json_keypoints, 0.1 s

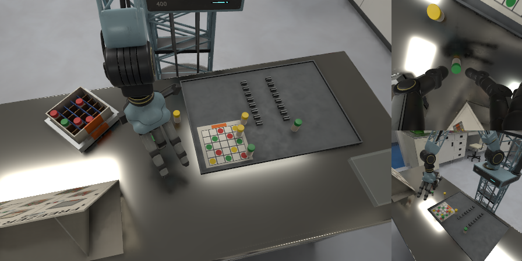R 651 -78 940, -1 0 -100, 86 51 0, 32, tips 0 -28 175, 30 124 157, 0 27 178, -30 124 157. Camera 1022 31 1583, -51 2 -86, 4 100 0
{"arm": {"points": [651.7, -78.6, 1060.0, 628.6, -91.3, 940.1, 673.4, -64.7, 939.9], "thumb": [0.0, -28.5, 175.4], "index": [30.3, 124.4, 157.1], "middle": [0.0, 26.9, 178.5], "ring": [-30.3, 124.4, 156.9]}}

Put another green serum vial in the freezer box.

{"arm": {"points": [650.4, -78.2, 1046.8, 627.7, -91.1, 926.9, 672.5, -64.5, 926.8], "thumb": [0.0, -28.6, 175.3], "index": [30.3, 123.9, 157.1], "middle": [0.0, 26.8, 178.5], "ring": [-30.3, 124.4, 157.0]}}
